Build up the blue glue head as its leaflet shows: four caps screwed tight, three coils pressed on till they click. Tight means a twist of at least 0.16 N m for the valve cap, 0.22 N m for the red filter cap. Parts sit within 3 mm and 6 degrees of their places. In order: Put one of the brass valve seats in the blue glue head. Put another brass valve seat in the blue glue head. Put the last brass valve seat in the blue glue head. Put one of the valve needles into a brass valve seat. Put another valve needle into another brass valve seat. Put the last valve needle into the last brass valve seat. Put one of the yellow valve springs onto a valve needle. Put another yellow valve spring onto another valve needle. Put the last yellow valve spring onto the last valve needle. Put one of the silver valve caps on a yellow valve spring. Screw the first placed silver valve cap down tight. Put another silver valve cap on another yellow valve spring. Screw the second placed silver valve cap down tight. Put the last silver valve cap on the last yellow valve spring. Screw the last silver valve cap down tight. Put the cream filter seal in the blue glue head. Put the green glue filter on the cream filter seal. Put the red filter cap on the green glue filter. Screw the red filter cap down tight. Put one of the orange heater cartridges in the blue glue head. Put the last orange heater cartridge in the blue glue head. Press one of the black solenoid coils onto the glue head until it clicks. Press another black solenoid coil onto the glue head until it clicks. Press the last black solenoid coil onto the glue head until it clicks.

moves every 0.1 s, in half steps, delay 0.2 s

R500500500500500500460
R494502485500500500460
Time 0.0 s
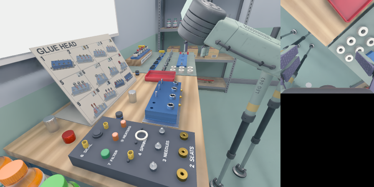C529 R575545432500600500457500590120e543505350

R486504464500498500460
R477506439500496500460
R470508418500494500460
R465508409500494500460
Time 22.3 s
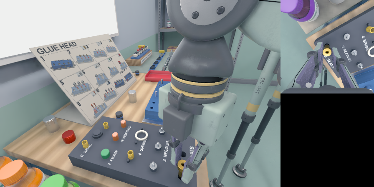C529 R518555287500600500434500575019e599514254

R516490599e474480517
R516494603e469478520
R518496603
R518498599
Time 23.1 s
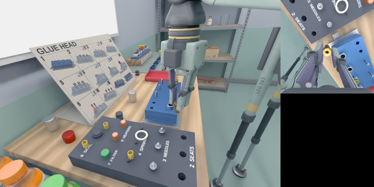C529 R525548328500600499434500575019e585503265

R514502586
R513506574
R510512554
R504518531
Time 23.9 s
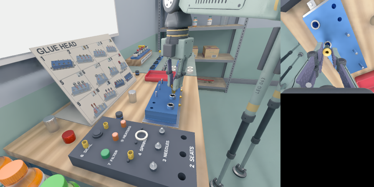C529 R530551355500600500434500575019e571503275

hold
R498502500
R498506500
R498510500
R498510500
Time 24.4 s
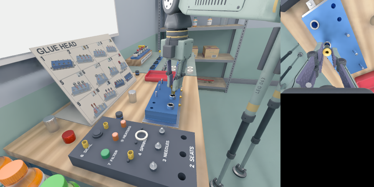C529 R529552355500600500434500575019e570504275

R498510500
R500510498
R500510498
R500510500
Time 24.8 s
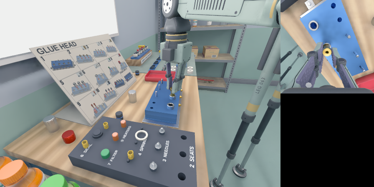C529 R529555355500600500434500575019e570505275

R500510500
R500510500
R500508500
R500508500
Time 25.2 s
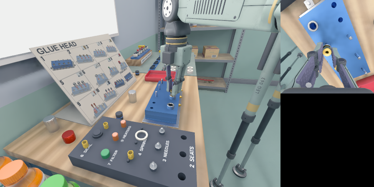C529 R529557354500600500434500575019e570506275

R498510500
R498512500
R500508500
R500504500
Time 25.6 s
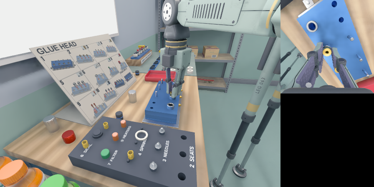C529 R529559355500600500434500575019e569507274

hold
hold
R500500500
hold
hold
hold
R500500500500500500514
R500500500500500500511
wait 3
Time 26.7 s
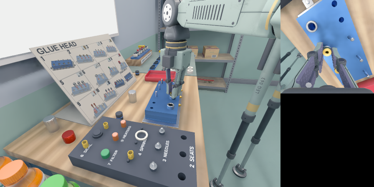C529 R529559355500600500434500575019e569507274

hold
hold
hold
R498494498
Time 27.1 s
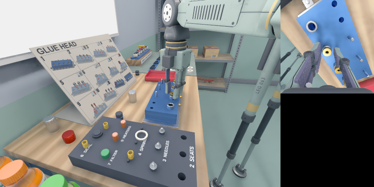C529 R529559355500600500434500575030e569507274

R499476494
R493468479500500500503
R476478447
R464490419
R459498406500500500496e537520462
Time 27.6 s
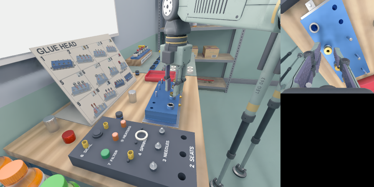C529 R528554351500600500434500575032e572507272

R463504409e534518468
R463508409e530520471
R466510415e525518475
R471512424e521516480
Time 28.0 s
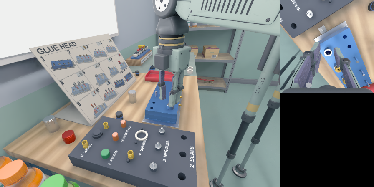C529 R519554331500600500434500575029e579511265

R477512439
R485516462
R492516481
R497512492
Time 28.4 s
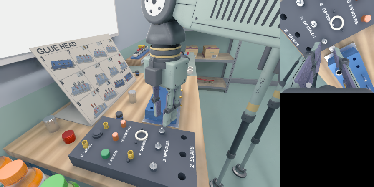C529 R513557316500600500434500576029e583515261

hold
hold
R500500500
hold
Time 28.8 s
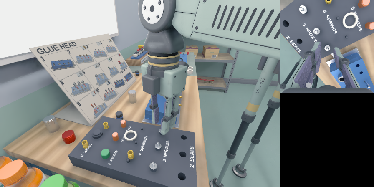C529 R513559314500600500434500575029e583516261

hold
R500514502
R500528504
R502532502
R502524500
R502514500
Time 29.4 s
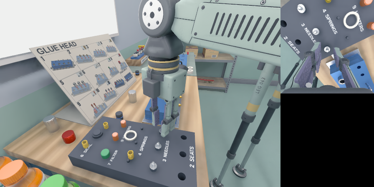C529 R512563314500600500434500576029e583518260

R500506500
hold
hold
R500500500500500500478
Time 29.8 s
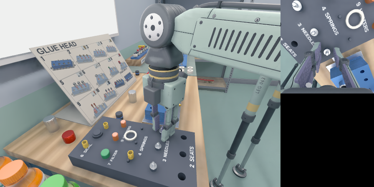C529 R513565314500600500434500575029e583519260

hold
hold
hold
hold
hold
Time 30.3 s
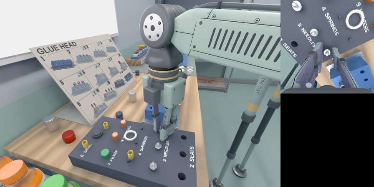C529 R513565314500600500434500575015e583519260

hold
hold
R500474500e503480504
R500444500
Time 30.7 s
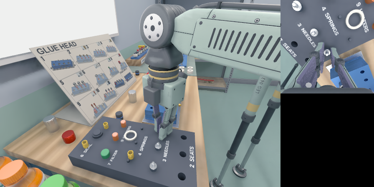C529 R513565314500600500434500575014e583519260

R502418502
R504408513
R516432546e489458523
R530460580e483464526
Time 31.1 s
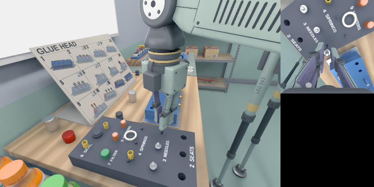C529 R513552315500600500434500575014e583512262

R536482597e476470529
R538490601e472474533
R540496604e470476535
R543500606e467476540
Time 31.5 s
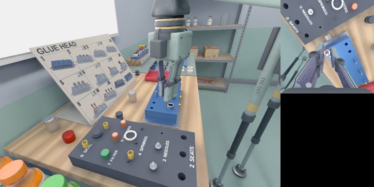C529 R519544332500600499434500575014e578504269

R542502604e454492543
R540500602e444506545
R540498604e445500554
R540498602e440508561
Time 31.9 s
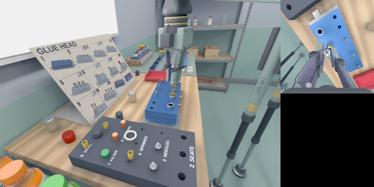C529 R529543355500600499434500575014e568501279

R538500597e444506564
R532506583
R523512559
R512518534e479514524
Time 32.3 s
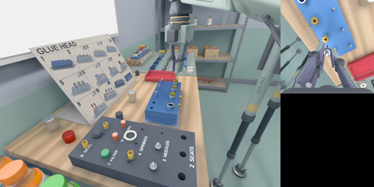C529 R537543377500600499434500575014e557501293

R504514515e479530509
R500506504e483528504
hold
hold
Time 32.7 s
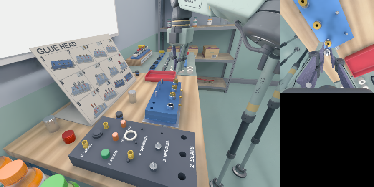C529 R540546384500600500434500576014e553505296

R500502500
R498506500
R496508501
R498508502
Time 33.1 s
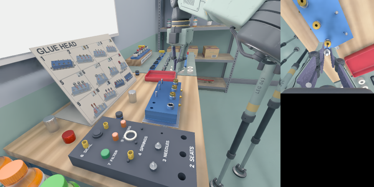C529 R540546384500600500434500575014e552505297

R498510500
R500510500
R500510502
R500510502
